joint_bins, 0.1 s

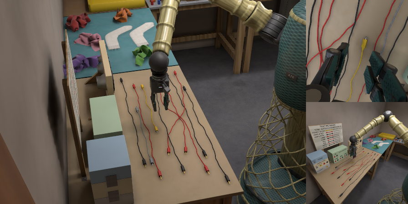R joints 134 43 29 107 -64 -58 -22, 715 -322 147, 0 0 -100, 89 -46 0, 40. Torso joints 622. Base. Camera 1555 804 1193, -47 -66 -59, -80 60 -3

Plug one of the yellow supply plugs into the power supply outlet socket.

124 129 127 125 127 130 123 92 128 128 128 128
